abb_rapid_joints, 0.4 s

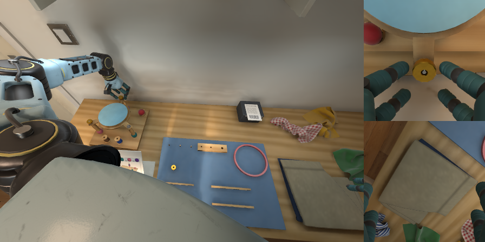R joints 86 94 -89 113 89 -86 -41, 378 -439 282, 0 0 -100, 50 87 0, 112, tips 19 -66 131, 19 66 131, -19 66 131, -19 -66 131. L joints 70 77 -97 65 97 -61 -82, 429 597 140, 6 3 -100, -37 93 0, 33, tips 19 24 131, 19 -25 131, -19 -24 131, -19 24 131. Torso joints 813. Base. Head 29 57. Camera 114 34 719, 47 26 -84, 48 -88 0
T_ROB_R: MoveAbsJ [85.7,94.2,-89.1,113.0,89.0,-86.4,-41.4], vmax, fine, tool0;
T_ROB_R: g_MoveTo 111.7;
T_ROB_R: Set_thumb [18.6,-65.9,131.1];
T_ROB_R: Set_index [18.6,65.7,131.2];
T_ROB_R: Set_middle [-18.6,65.7,131.2];
T_ROB_R: Set_ring [-18.6,-65.7,131.2];
T_ROB_L: MoveAbsJ [70.0,77.1,-96.6,64.6,96.8,-60.6,-81.9], vmax, fine, tool0;
T_ROB_L: g_MoveTo 32.8;
T_ROB_L: Set_thumb [18.9,24.2,130.8];
T_ROB_L: Set_index [18.6,-24.8,130.9];
T_ROB_L: Set_middle [-18.6,-24.4,130.6];
T_ROB_L: Set_ring [-18.6,24.5,130.6];
Set_torso [813.0];
Set_base [0.0,0.0,0.0];
Set_head [28.6,57.3];

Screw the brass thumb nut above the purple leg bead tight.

T_ROB_L: MoveAbsJ [69.1,77.2,-95.4,64.3,93.9,-62.2,-41.5], vmax, fine, tool0;
T_ROB_L: Set_thumb [18.9,24.1,130.9];
T_ROB_L: Set_index [18.6,-25.1,130.3];
T_ROB_L: Set_middle [-18.6,-24.4,130.5];
T_ROB_L: Set_ring [-18.6,23.9,130.4];
Set_head [28.6,57.2];
